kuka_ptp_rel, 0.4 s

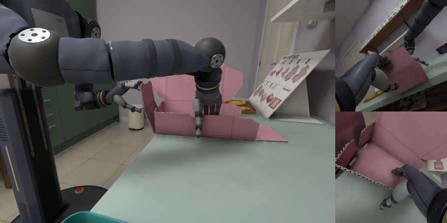R joints 63 10 -56 55 -105 77 125, 621 -25 825, 1 -13 -99, 4 99 -13, 96, tips 15 -12 123, 21 104 125, 4 107 125, -13 107 122, -28 105 102. L joints -19 10 -46 119 -107 -47 91, 407 37 882, 91 2 -41, -41 -1 -91, 52, tips 15 -13 125, 21 -81 125, 3 -81 126, -12 -80 122, -28 -83 109. Torso joints 655. Base. Camera 633 -507 1011, -22 94 -27, 97 23 1

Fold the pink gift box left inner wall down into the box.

R: SET_middle({middle_x 0.0, middle_y -1.3, middle_z -0.1})
L: PTP_REL {A1 8.39, A2 -0.52, A3 -1.36, A4 -1.05, A5 13.48, A6 -2.23, A7 -9.89}
L: GRIP(52.2)
